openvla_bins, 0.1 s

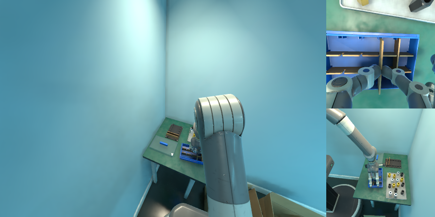R 263 328 827, 12 75 65, 95 9 -28, 0, tips 0 -11 175, 30 100 175, 0 9 178, -30 103 174. Base. Camera 1637, 0 -79 -62

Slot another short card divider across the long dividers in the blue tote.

128 129 130 123 127 129 0 128 128 128 128 128 128 128 128 128 128 128 128 128 128 128
